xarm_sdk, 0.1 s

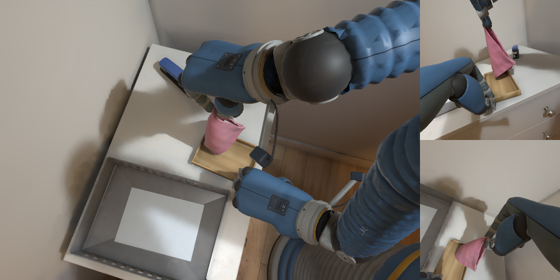R 696 276 236, 3 -10 -99, 89 46 -2, 0, tips 27 63 197, 31 88 198, 11 72 102, -18 69 91. L 538 252 31, 32 -4 -95, -72 -66 -22, 0, tips 27 -62 198, 31 -88 200, 11 -72 102, -19 -69 90. Camera 469 417 817, 27 -15 -95, -49 -87 0
right.set_servo_cartesian([696.1, 276.0, 235.7, -179.1, 5.8, 117.5])
right.set_gripper_position(0)
right.move_thumb(26.8, 62.6, 196.8)
right.move_index(30.9, 88.3, 198.4)
right.move_middle(11.2, 72.2, 101.6)
right.move_ring(-18.5, 68.7, 90.6)
left.set_servo_cartesian([538.4, 251.9, 31.3, -167.2, -13.9, -50.2])
left.set_gripper_position(0)
left.move_thumb(27.1, -62.4, 197.8)
left.move_index(30.6, -88.2, 200.3)
left.move_middle(11.0, -71.6, 101.5)
left.move_ring(-18.6, -68.9, 90.4)

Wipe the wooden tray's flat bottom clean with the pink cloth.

right.set_servo_cartesian([687.4, 302.5, 235.7, -179.6, 3.6, 119.9])
right.move_thumb(28.0, 71.7, 194.0)
right.move_index(31.9, 81.0, 196.0)
right.move_middle(11.2, 72.3, 101.5)
right.move_ring(-18.4, 68.8, 90.5)
left.set_servo_cartesian([538.4, 252.0, 30.7, -167.1, -13.9, -50.3])
left.move_thumb(28.7, -68.7, 196.0)
left.move_index(31.9, -78.6, 197.2)
left.move_middle(11.0, -71.7, 101.4)
left.move_ring(-18.6, -68.9, 90.3)
